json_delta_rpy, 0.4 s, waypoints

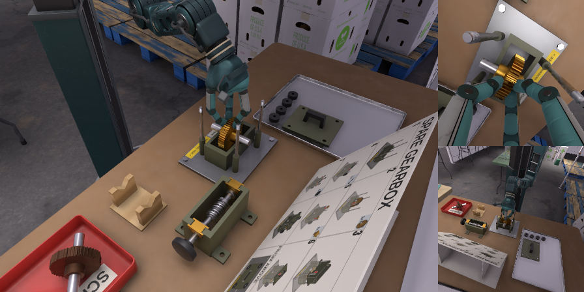R 253 -352 110, 4 -5 -100, -68 73 -6, 13, tips 0 -21 157, 10 6 154, -10 6 155. Base. Camera 120 -893 571, 14 69 -70, 98 -19 1

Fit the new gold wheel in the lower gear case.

{"arm": {"position": {"x": -0.1, "y": 0.4, "z": -0.5}, "rotation": {"roll": 0.2, "pitch": 0.1, "yaw": 0.0}, "grip": 0.00, "thumb": {"thumb_x": 0.0, "thumb_y": 20.5, "thumb_z": -8.7}, "index": {"index_x": -8.5, "index_y": -4.9, "index_z": -4.5}, "middle": {"middle_x": 11.9, "middle_y": -6.4, "middle_z": -6.6}}}
